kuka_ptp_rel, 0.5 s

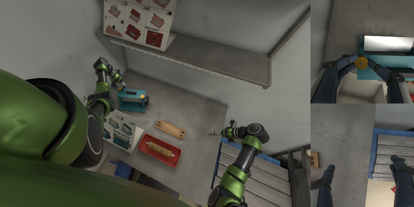R joints 12 6 97 41 -106 74, 518 -239 1003, 17 0 -98, 17 -98 3, 126, tips 0 -75 146, 12 74 147, -12 74 147. L joints 42 40 48 37 -105 68, 558 563 1020, 1 0 -100, 27 -96 0, 21, tips 0 20 144, 12 -17 146, -12 -20 146. Torso joints 816. Base. Head 26 57. Camera 98 32 1808, 48 23 -84, 44 -90 0

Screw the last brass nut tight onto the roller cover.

R: PTP_REL {A1 0.00, A2 -0.04, A3 0.07, A4 0.00, A5 -0.01, A6 0.01}
L: PTP_REL {A1 -1.36, A2 5.90, A3 -10.94, A4 -8.23, A5 -5.23, A6 -18.83}
L: GRIP(6.7)
